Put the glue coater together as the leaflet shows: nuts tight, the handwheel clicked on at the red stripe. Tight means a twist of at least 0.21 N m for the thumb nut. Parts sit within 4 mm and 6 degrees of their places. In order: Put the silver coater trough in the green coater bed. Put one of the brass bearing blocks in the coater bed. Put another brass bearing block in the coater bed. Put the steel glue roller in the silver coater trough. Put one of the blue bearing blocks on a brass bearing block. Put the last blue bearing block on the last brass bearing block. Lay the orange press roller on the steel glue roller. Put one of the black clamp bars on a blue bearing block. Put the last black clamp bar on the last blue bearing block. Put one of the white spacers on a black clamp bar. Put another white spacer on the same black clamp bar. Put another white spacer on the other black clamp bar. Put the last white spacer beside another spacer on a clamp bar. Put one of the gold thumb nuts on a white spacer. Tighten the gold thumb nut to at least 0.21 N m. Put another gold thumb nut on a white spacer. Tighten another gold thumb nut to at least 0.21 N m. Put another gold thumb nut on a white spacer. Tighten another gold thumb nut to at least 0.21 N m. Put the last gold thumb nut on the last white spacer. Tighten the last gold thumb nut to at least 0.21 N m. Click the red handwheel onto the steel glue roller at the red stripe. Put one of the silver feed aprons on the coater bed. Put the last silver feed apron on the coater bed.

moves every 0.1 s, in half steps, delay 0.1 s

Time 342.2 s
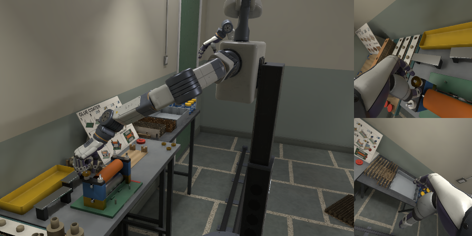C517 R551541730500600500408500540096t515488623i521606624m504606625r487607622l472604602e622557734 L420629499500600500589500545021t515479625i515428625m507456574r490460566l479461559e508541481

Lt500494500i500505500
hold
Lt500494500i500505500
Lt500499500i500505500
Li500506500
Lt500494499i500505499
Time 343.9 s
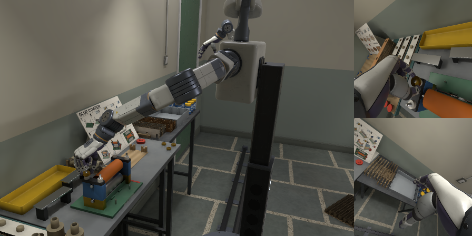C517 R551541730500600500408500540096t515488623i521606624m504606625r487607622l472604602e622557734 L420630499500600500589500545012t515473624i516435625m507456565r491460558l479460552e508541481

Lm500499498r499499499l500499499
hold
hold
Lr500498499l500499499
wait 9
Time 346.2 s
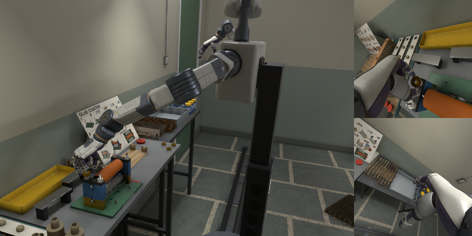C517 R551541730500600500408500540096t515488623i521606624m504606625r487607622l472604602e622557734 L420630499500600500589500545019t515477625i516430626m507455564r490457556l478458551e508541481

Lm500500506r500501505l500502504
Lm499500506r500503504l500501506
Li499499500m499501505r500502503l500501504
Lr500501503l501501504
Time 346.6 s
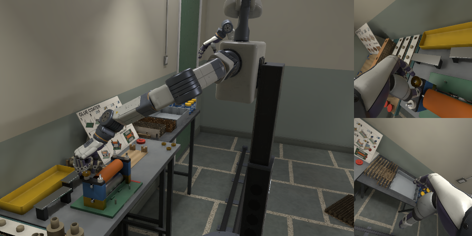C517 R551541730500600500408500540096t515488623i521606624m504606625r487607622l472604602e622557734 L420630499500600500589500545020t515478625i516430626m506456572r490460562l478461557e508541481

Lr500500502l501500502
Lr500500502
Lr500499502
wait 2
L500500500500488500500
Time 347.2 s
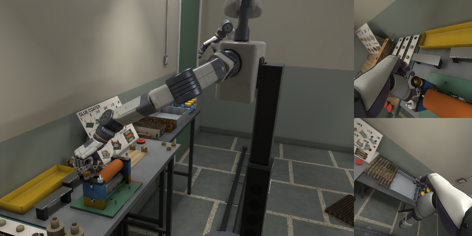C517 R551541730500600500408500540096t515488623i521606624m504606625r487607622l472604602e622557734 L420630499500600500589500545020t515478625i515429626m506457574r490460566l479461559e508541481

L500500500500468500500
L499500501500454500500
L499500501500448500500
L500500500500446500500
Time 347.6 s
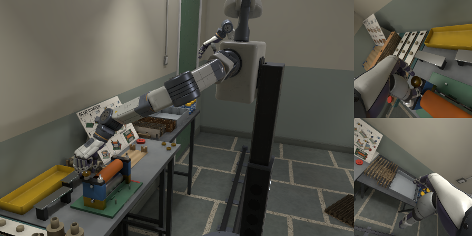C517 R551541730500600500408500540096t515488623i521606624m504606625r487607622l472604602e622557734 L420630499500600500576500565020t515478625i515429626m506457574r490460566l479461559e506545483

L500500500500442500500
L500500500499442499500
L500500500499442499500
L499500499499438499500
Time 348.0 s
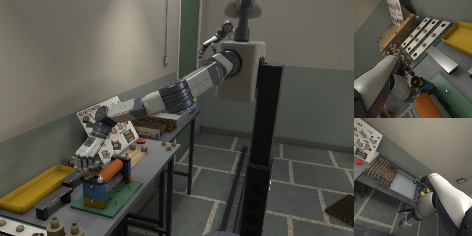C517 R551541730500600500408500540096t515488623i521606624m504606625r487607622l472604602e622557734 L420630499500600500543500590020t515478625i515429626m506457574r490460566l479461559e500553489

L500500500500436500500
L499502501500452500500
L500502500
L500500500499496499500
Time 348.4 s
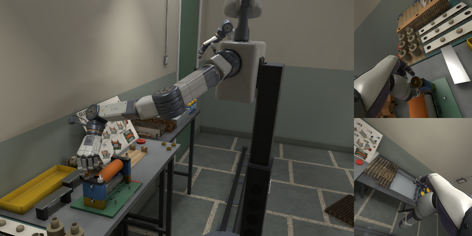C517 R551541730500600500408500540096t515488623i521606624m504606625r487607622l472604602e622557734 L419630499500600501506499600020t515478625i515429626m506457574r490460566l479461559e496558495

hold
hold
hold
hold
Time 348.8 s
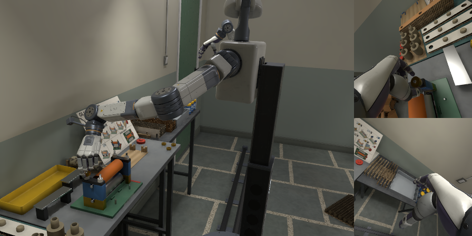C517 R551541730500600500408500540096t515488623i521606624m504606625r487607622l472604602e622557734 L420630499500600500506500600020t515478625i515429626m506457574r490460566l479461559e495558495

Lt500494500i500507500
hold
Lt500494500i500507500
Lt500498499i500504499
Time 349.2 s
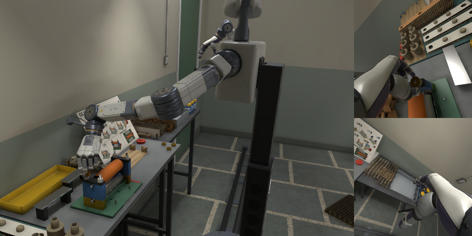C517 R551541730500600500408500540096t515488623i521606624m504606625r487607622l472604602e622557734 L419630499500600500506500600015t515475625i515433626m506457574r490460566l479461559e495558495

Lt501493498i501508498m500500499r500500499l500500499
Lt501488497i502513496m500500497r500500497l500500497
Lt501485497i502515496
Li502514496m500500497r500500497l501500497
Lm500500497r500500497l501499498
Lt501486496m500500497r500500497l501499498
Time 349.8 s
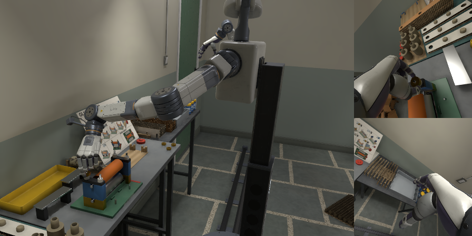C517 R551541730500600500408500540096t515488623i521606624m504606625r487607622l472604602e622557734 L419630499500600500506500600013t515474625i515435626m506456570r490460563l479461556e495558495

Lm500500497r500500497l500500498
hold
Lm500500497r500499497l500500498
hold
Lm500500497l500499498
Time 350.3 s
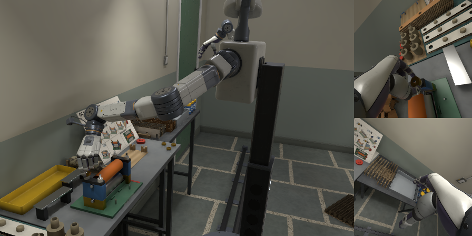C517 R551541730500600500408500540096t515488623i521606624m504606625r487607622l472604602e622557734 L419630499500600500506500600013t516474624i515434626m506456566r491459558l479460553e495558495

Lm500499498r499499498
hold
hold
Lm500499499r500498499l500499499
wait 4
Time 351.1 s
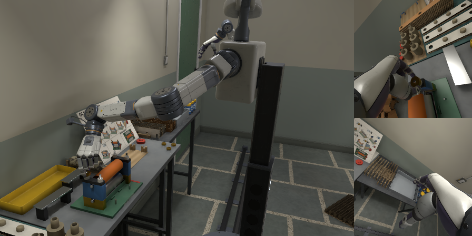C517 R551541730500600500408500540096t515488623i521606624m504606625r487607622l472604602e622557734 L419630499500600500506500600014t516474624i515434626m506455562r490457556l478458551e495558495

L500500500500502500500
L500500500500514500500
L500500500500526500500
L501500499500532500500
L503500500500532500500
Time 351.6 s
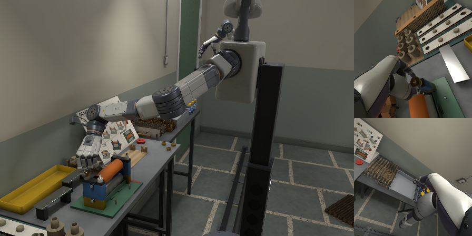C517 R551541730500600500408500540096t515488623i521606624m504606625r487607622l472604602e622557734 L419630499500600500521500598014t517474624i515435626m506455562r490457556l478458551e498556492

L501500499500532500500
L500500500501532501500t497487497
L501498499501532501500
L501500499500532500500
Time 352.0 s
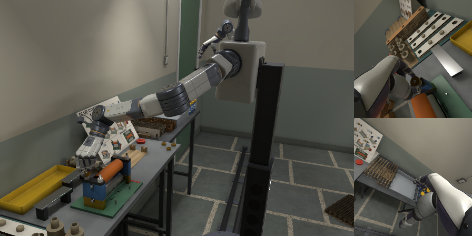C517 R551541730500600500408500540096t515488623i521606624m504606625r487607622l472604602e622557734 L420630499500600500543500590013t518473624i515435625m506455562r490457556l478458550e501552488

L500500500500532500500
L500500500500532500500
L500500500500532500500
L500500500500532500500t495488497i502514496
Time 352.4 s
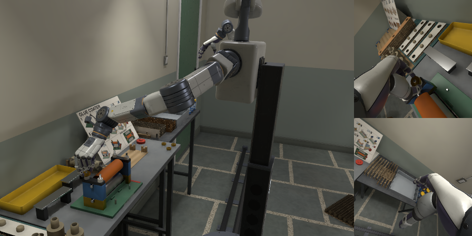C517 R551541730500600500408500540096t515488623i521606624m504606625r487607622l472604602e622557734 L420630499500600500563500578012t519472624i515435625m506455562r490457556l478458551e504549485

L500500500500532500500
L500500500501532501500
L500500500501530501500
L500500500500524500500t493488496
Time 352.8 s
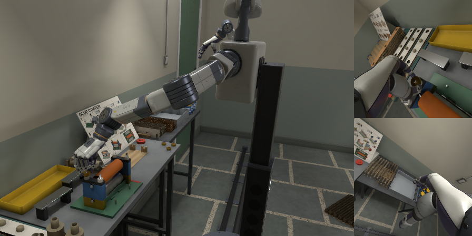C517 R551541730500600500408500540096t515488623i521606624m504606625r487607622l472604602e622557734 L420630499500600500578500562012t520472624i515435625m506455562r490457556l478458551e507544482

L501500501500516500500
L501500501500512500500t491488497
L500500500500512500500
L500500500501512499500
